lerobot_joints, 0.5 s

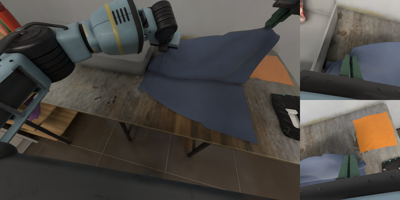R joints 136 39 -77 70 -106 88 -144, 712 -327 1013, 48 -6 -87, -12 -99 0, 3. L joints 125 11 -86 72 54 -69 59, 730 14 885, 66 -8 -74, -13 -99 0, 5. Torso joints 286. Base. Head 9 54. Camera 222 11 1176, 58 9 -81, 15 -99 0
{"right_j1.pos": 135.7, "right_j2.pos": 39.1, "right_j3.pos": -76.9, "right_j4.pos": 69.8, "right_j5.pos": -106.4, "right_j6.pos": 88.5, "right_j7.pos": -144.2, "right_grip.pos": 3, "left_j1.pos": 124.6, "left_j2.pos": 10.8, "left_j3.pos": -86.4, "left_j4.pos": 71.6, "left_j5.pos": 53.7, "left_j6.pos": -69.4, "left_j7.pos": 59.2, "left_grip.pos": 4, "t1.pos": 286.0, "forward.pos": 0.0, "left.pos": 0.0, "turn_left.pos": 0.0, "pan.pos": 8.7, "tilt.pos": 54.4}

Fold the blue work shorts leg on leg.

{"right_j1.pos": 133.3, "right_j2.pos": 38.4, "right_j3.pos": -77.5, "right_j4.pos": 66.8, "right_j5.pos": -107.0, "right_j6.pos": 85.9, "right_j7.pos": -146.1, "right_grip.pos": 0, "left_j1.pos": 124.4, "left_j2.pos": 11.4, "left_j3.pos": -88.5, "left_j4.pos": 74.3, "left_j5.pos": 51.2, "left_j6.pos": -68.0, "left_j7.pos": 62.9, "left_grip.pos": 4, "t1.pos": 285.5, "forward.pos": 0.1, "left.pos": 0.0, "turn_left.pos": 0.0, "pan.pos": 8.8, "tilt.pos": 54.4}
